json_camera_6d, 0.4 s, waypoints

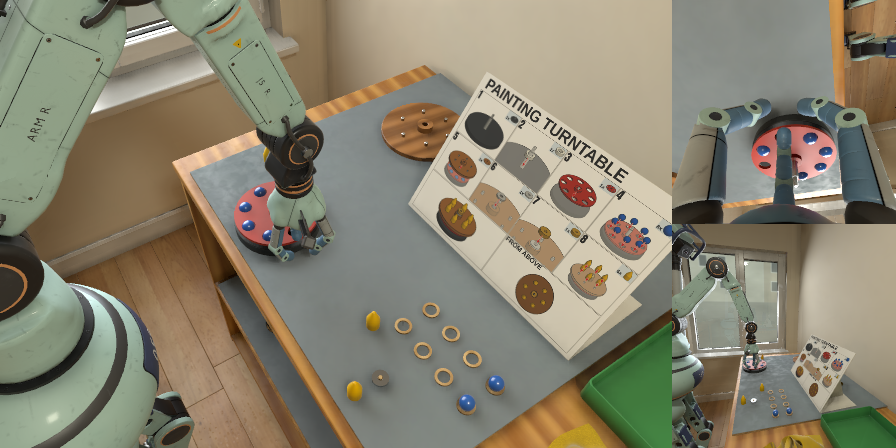R -63 37 962, 1 65 76, -97 -19 17, 33, tips 0 -25 147, 22 12 147, -21 12 146. Base. Camera 844, -1 -65 -76
{"arm": {"position": [-0.063, 0.037, 0.962], "rotation": [-0.254, 0.738, -0.625, -0.967, -0.189, 0.170], "gripper": 0.033, "thumb": [0.000, -0.025, 0.147], "index": [0.022, 0.012, 0.147], "middle": [-0.021, 0.012, 0.146]}, "base": [0.000, 0.000, 0.000]}

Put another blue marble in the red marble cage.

{"arm": {"position": [0.010, 0.090, 0.916], "rotation": [-0.313, 0.723, -0.616, -0.950, -0.230, 0.212], "gripper": 0.034, "thumb": [0.000, -0.025, 0.147], "index": [0.022, 0.013, 0.146], "middle": [-0.022, 0.013, 0.146]}, "base": [0.000, 0.000, 0.000]}
